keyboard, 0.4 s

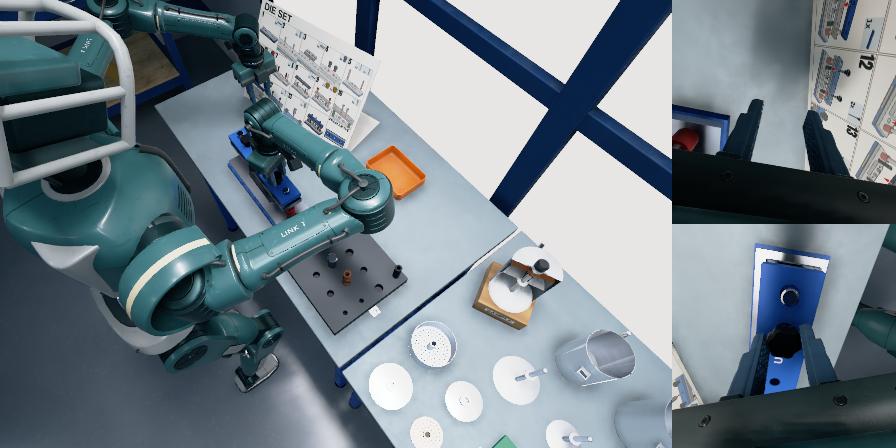R -142 799 566, 0 100 3, -53 2 -85, 31. L -218 840 884, 0 100 0, 80 0 60, 40. Base. Camera 1808, 0 88 48, 100 -1 0

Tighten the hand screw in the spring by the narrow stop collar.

R> z12
